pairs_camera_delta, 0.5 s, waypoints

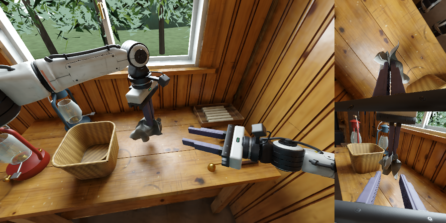R 78 87 458, -85 -9 51, 47 -57 68, 46. L -65 39 518, 9 75 65, -34 64 -69, 4. Camera 559, 0 -76 -64

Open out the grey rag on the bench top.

R: position x=-77 y=+2 z=+25 rotation rx=+2.3 ry=-1.2 rz=+4.7 grip=-6 | L: position x=+0 y=+0 z=+0 rotation rx=+0.0 ry=-0.1 rz=-0.1 grip=-4
